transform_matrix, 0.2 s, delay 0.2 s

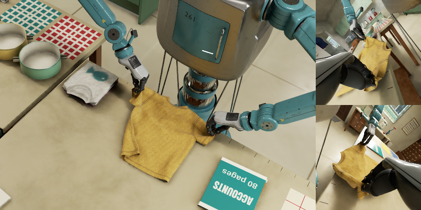R 340 -100 874, 2 7 -100, 25 97 8, 0, tips 15 39 125, 22 49 125, 3 46 125. L 305 197 821, 8 -26 -96, -30 91 -27, 0, tips 15 -39 125, 22 -49 125, 5 -48 125. Base. Camera 1328 477 2166, -57 -29 -77, -54 84 9
right matrix: -0.968 0.251 0.020 0.340 0.252 0.965 0.073 -0.100 -0.001 0.075 -0.997 0.874; gripper: 0.000; thumb: 0.015 0.039 0.125; index: 0.022 0.049 0.125; middle: 0.003 0.046 0.125
left matrix: -0.949 -0.303 0.082 0.305 -0.314 0.913 -0.259 0.197 0.004 -0.272 -0.962 0.821; gripper: 0.000; thumb: 0.015 -0.039 0.125; index: 0.022 -0.049 0.125; middle: 0.005 -0.048 0.125
base: 0.000 0.000 0.000

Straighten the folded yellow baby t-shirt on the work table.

right matrix: -1.000 -0.006 -0.004 0.334 -0.007 1.000 0.025 -0.059 0.004 0.025 -1.000 0.877; thumb: 0.019 0.072 0.108; index: 0.018 0.027 0.114; middle: 0.005 0.036 0.119
left matrix: -0.949 -0.303 0.082 0.305 -0.314 0.913 -0.260 0.197 0.004 -0.272 -0.962 0.821; thumb: 0.020 -0.075 0.108; index: 0.018 -0.027 0.114; middle: 0.005 -0.038 0.119
